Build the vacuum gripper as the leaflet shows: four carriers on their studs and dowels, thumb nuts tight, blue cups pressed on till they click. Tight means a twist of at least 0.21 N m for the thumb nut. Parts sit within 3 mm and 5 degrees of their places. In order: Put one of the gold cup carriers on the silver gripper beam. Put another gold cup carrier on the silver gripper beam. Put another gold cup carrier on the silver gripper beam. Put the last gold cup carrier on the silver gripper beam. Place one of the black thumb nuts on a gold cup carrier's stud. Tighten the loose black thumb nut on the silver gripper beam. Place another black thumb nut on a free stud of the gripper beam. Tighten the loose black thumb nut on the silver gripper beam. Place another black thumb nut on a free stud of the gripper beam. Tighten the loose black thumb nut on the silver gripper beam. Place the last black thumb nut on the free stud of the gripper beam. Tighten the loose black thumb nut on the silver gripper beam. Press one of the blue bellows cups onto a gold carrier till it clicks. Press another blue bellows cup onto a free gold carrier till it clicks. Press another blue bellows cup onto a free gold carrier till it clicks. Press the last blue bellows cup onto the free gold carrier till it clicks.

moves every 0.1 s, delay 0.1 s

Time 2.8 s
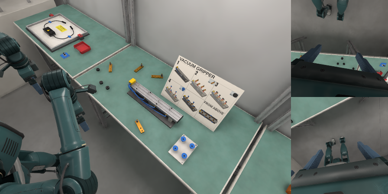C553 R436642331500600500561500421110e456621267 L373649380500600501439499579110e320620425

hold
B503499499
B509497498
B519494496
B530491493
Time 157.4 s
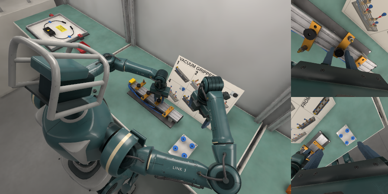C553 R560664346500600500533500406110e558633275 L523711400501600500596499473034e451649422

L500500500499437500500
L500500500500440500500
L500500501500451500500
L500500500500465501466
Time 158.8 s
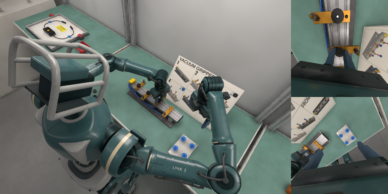C553 R560664346500600500533500406110e558633275 L523711400500600500592500540026e451649421

L500500501500558500500
L500500501500558499500
L501500501500558499500
L501500500501559499500
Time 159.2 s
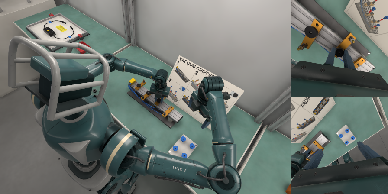C553 R560664346500600500533500406110e558633275 L523711400500600499591500459026e451649421

L501500500501559499500
L501500500500558499500
L501500500500558500500
L501500500500558499500
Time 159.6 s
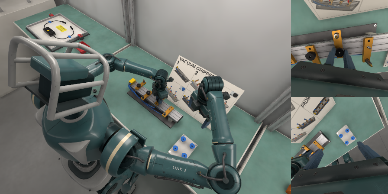C553 R560664346500600500533500406110e559633275 L523711400500600500531500405025e451649421

L501500500500558499500
L501500500500558499500
L501500499500558499500
L501500499500558499500
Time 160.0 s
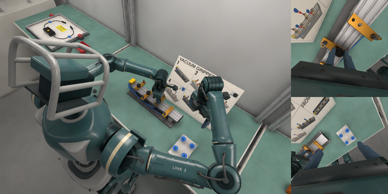C553 R560664346500600500533500406110e558633275 L523711400500600499451499413025e451649421

L501500499500559499500
L501500499500557499500
L501500499500549499500
L501500499500539499500
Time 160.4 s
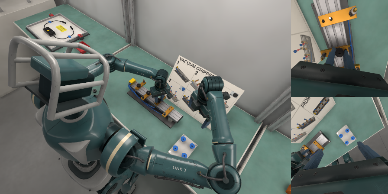C553 R560664346500600500533500406110e559633275 L523711400499600500403499476025e451649421

L501500499500530499500
L501500499500523499500
L501500499500516499500
L500500500500496500500
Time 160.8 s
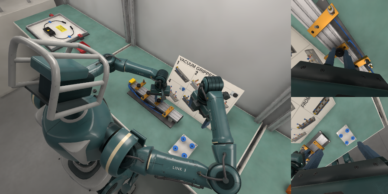C553 R560664346500600500533500406110e559633275 L523711400499600500401499515025e451649421

hold
hold
hold
hold
L500500500500499500514
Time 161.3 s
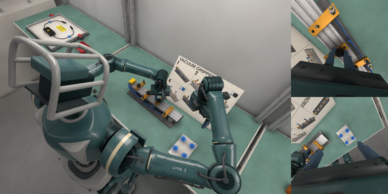C553 R560664346500600500533500406110e559633275 L523711400499600500400499510025e451649421

L500500500500499500511
hold
hold
L500497500
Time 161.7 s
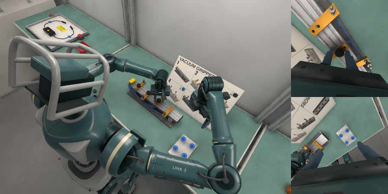C553 R560664346500600500533500406110e559633275 L523711400499600500400499509036e451649421

L498486501500499500500
L491476503500495500500
L476473510500486499500
L461477517500478499510
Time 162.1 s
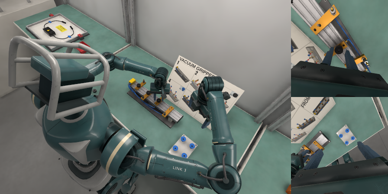C553 R560664346500600500533500406110e559633275 L521705401499600500400499506036e450646423

L449482523499472500500
L443488525499469501500
L441491526499467501500
L442493525500467501500
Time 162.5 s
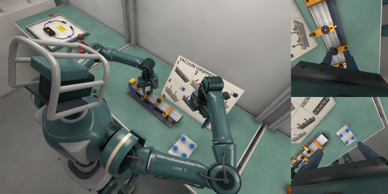C553 R560664346500600500533500406110e559633275 L502698409501600500405501469036e431642436

L441495525500467501500
L441496525500467501500
L441496526499467501500
L442497526499467501500
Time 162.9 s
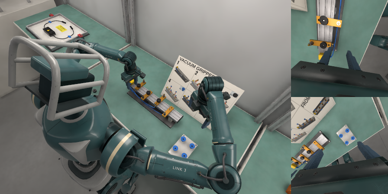C553 R560664346500600500533500406110e558633275 L478695419501600500429501430046e407641444

L441498526500467501500
L441499525500467501500
L440499525500467500500e434500486
L440499525499467500500
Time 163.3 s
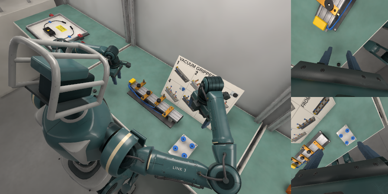C553 R560664346500600500533500406110e559633275 L454694430500600500469500405046e380642444

L441498525499467501500
L441498526499467501500
L442498526500468501500
L442498526500468501500
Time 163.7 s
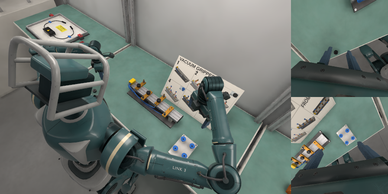C553 R560664346500600500533500406110e558634275 L429693440501600499516499401046e354643434

L442499525500468500500
L442499525500468500500
L442499525500468501500
L443498525500468501500
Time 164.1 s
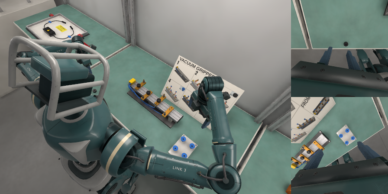C553 R560664346500600500533500406110e559634275 L405692450501600500559499419046e337646419

L443498525500468501500
L446498523500470500500e487505479
L456499519500476500500e492506484
L469500514500483501500
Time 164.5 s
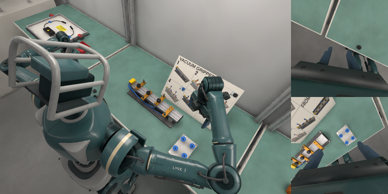C553 R560664346500600500533500406110e558634275 L381692460501600500589499454046e328648408

L484499508500491501500
hold
hold
hold
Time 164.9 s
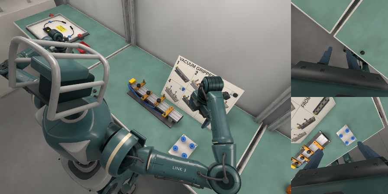C553 R560664346500600500533500406110e559634275 L373691464500600499595500469046e327649406

hold
hold
B500498500
B499495500
B499491500
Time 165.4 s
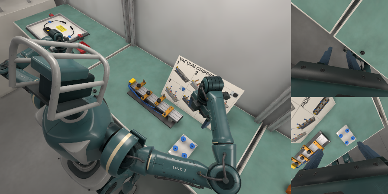C553 R560664346500600500533500406110e559634275 L373691464500600500595500469046e327649406

B499487500
B498483500
B497479500
B497476499
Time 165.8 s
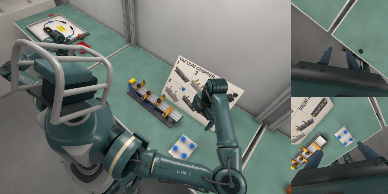C553 R564664343500600500533500406110e562634272 L377691461500600500595500469046e331649402

B497473499
B497471499
B497469500
B496466500
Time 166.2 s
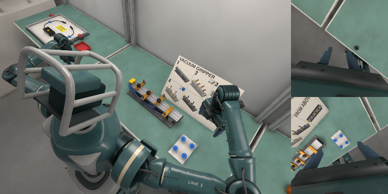C553 R572664335500600500533500406110e570634264 L385691453500600500595500468046e339649395

B496464500
B496463499
B496462499
B495460499
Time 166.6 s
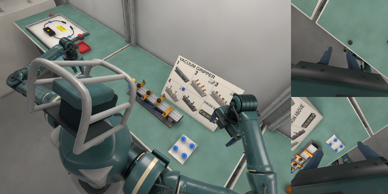C553 R583664325500600500533500406110e581634253 L396691443500600500595500468046e350649385

B495459500
B495459500
B496460500
B496460499
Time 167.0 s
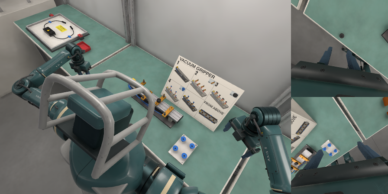C553 R595664312500600500533500406110e593634241 L408691431500600500595500468046e362649373

B496461499
B495462499
B495464500
B496465500
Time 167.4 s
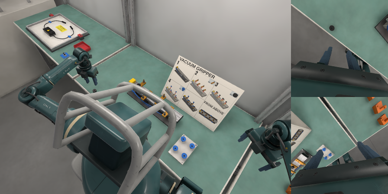C553 R608664299500600500532500405110e607634227 L421691418500600500595500468046e377649359

B497467499
B497470499
B497473500
B497476500
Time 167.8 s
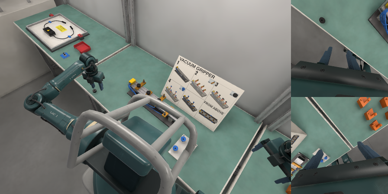C553 R617664291500600500532500405110e614634220 L430691410500600500595500468046e384649352

B497479500
B498482499
B498485500
B499489500
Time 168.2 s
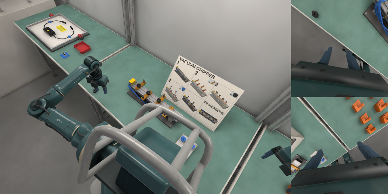C553 R623664284500600500532500405110e621634213 L437691404500600500595500468046e391649346

B499493500
hold
hold
hold
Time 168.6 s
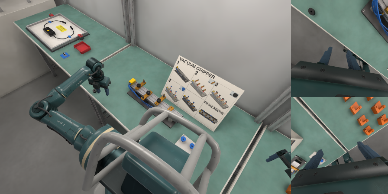C553 R626664282500600500532500405110e623634211 L439691401500600500595500468046e393649344

L493505509500495500500
L485509519500489500500
L476515531500482500500
L470519539500477500500
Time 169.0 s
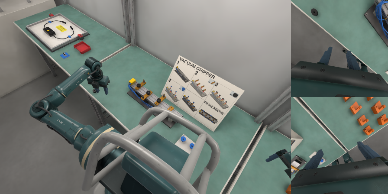C553 R626664282500600500532500405110e623634211 L436693405500600500597500475046e393649344

L466522544500475500500
L466522545500474500500
L466523545501474500500
L467524543501475501500
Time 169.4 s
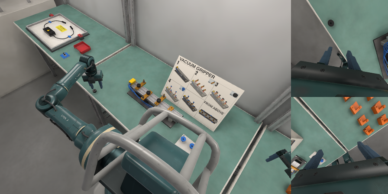C553 R626664282500600500532500405110e623634211 L423702422501600499600499509046e398648352

L472525536501479501500
L479526528501484501500
L488526516501491501500
L496523507
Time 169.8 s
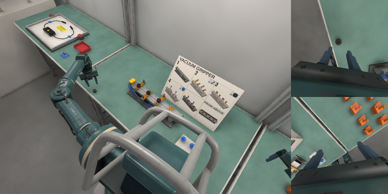C553 R626664282500600500532500405110e623634211 L411712437500600499592500538046e408649362

L499514501
hold
hold
hold
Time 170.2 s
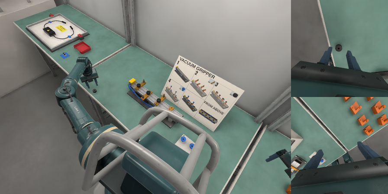C553 R626664282500600500532500405110e623634211 L410718438500600500591500541046e410650364

hold
L501509497
L502517495500500499500
L501521495
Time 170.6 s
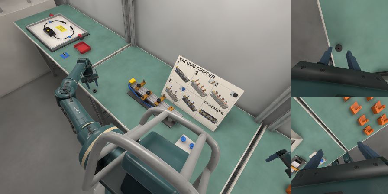C553 R626664282500600500532500405110e623634211 L410721438500600500591500541046e410650364

L500518497
L501517498
L501515499
L500510500
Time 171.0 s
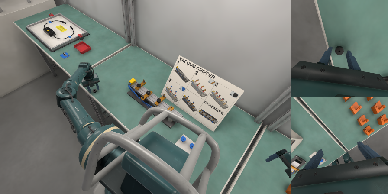C553 R626664282500600500532500405110e623634211 L411728436501600500591499541046e410652364

hold
hold
L500500500500500500460
L500500500500500500460
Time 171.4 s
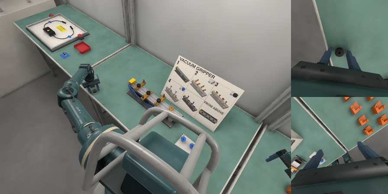C553 R626664282500600500532500405110e623634211 L411730436501600500591499541046e411653365

L500500500500500500460
L500500500500500500467
hold
hold
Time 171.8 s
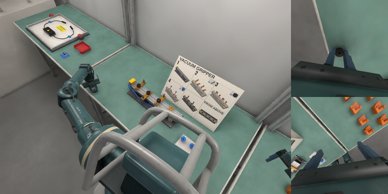C553 R626664282500600500532500405110e623634211 L411730436501600500591499541025e411653365

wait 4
L503487499
L508474496500499501500
L521469490
L537472484499498500500
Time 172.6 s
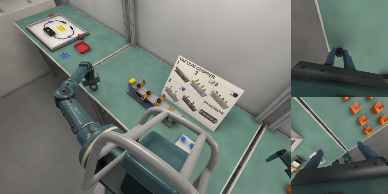C553 R626664282500600500532500405110e623634211 L413723435500600500591500542025e409651363

L549478480499498500500
L555481477499498500500
L557484476499498500500
L558485476499497499500
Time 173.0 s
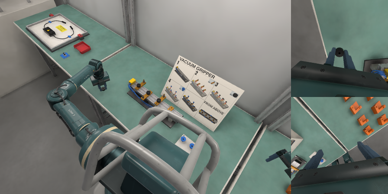C553 R626664282500600500532500405110e623634211 L436713426499600500590501544025e404648359

L558485476499497499500
L559485476
Re500501500 L558484476499498500500e515495514
L557485476499497500500
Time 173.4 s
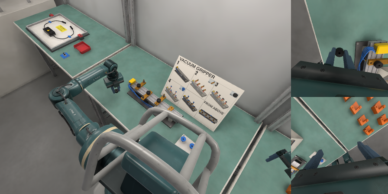C553 R625664282500600500532500405110e623634211 L457708417500600500588500547025e406648361

L557484477500497500500
L558486476499498500500
L559486476499498500500
L558486476500497499500e534493520
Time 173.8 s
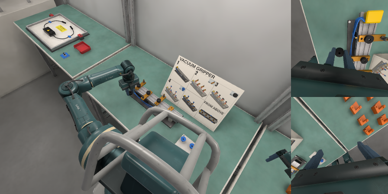C553 R625664282500600500532500405110e623634211 L481701408499600500586501550025e415646368

L558487476500497499500e537490519
L558488476500498500500
L559491476499498500500
L560493476499497500500
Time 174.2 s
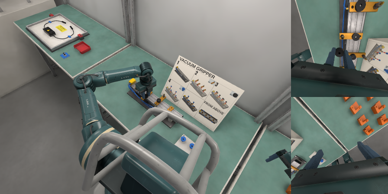C553 R626664282500600500532500405110e623634211 L505696398499600500584500554025e431643377

L559497475500497500500
L557501476
L551507479500498499500
L542513483500498499500
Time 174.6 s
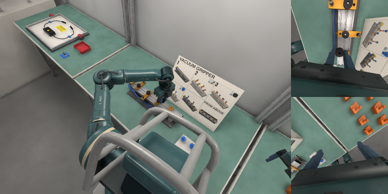C553 R626664282500600500532500405110e623634211 L530696388499600500583501556025e452642382

L525520490
L508522497
L500515500
L499506501
